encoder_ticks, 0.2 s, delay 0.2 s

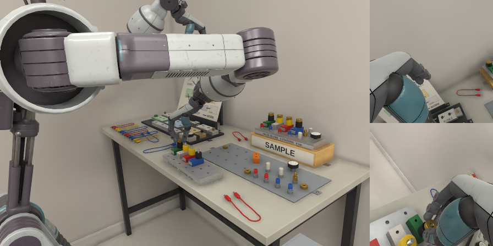R joints 103 27 -110 97 -56 46 116, 567 88 948, -3 3 -100, -41 91 4, 15, tips 21 40 153, 34 74 155, 8 76 154. L joints 91 35 -45 102 52 -105 45, 752 159 1326, 1 0 -100, -100 0 -1, 119, tips 22 14 152, 30 -130 154, 6 -130 154. Torso joints 534. Camera -126 -869 1372, 58 76 -29, 78 -62 -7
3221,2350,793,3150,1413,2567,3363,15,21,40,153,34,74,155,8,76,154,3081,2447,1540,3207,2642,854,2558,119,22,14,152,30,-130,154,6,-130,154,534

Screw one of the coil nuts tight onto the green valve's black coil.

3326,2361,649,3259,1272,2297,3725,0,23,49,151,32,68,153,8,71,152,3082,2446,1539,3206,2641,854,2558,119,22,14,152,30,-130,154,6,-130,154,534
